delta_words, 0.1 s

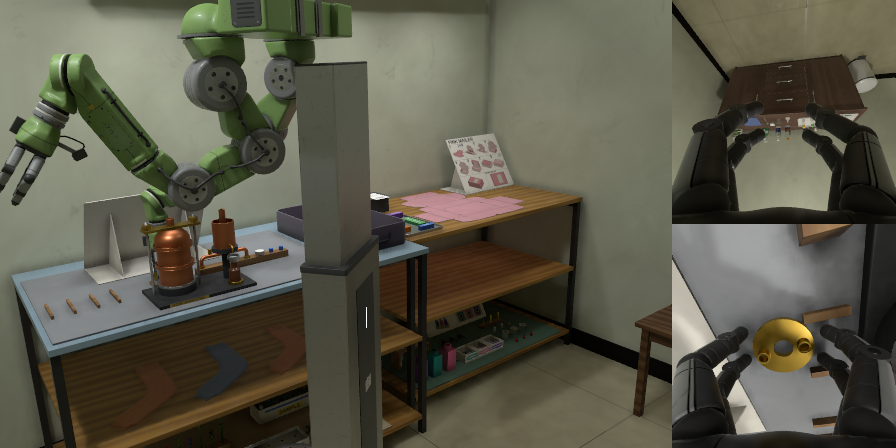R -592 651 1849, 0 100 0, 40 0 -92, 80, tips 19 -47 147, 18 48 147, -18 49 147, -18 -49 147. L -629 213 1105, -52 82 -25, 43 0 -90, 45, tips 18 31 146, 18 -31 147, -18 -31 147, -18 31 146. Base. Camera 1454, -1 26 96, 100 4 0

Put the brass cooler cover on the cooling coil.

R left 1 near 1 cw 1 close 20t500509500i500488500m500488500r500511500 L right 0 open 1t500501500i500500500m500500500r500500500 B500500500
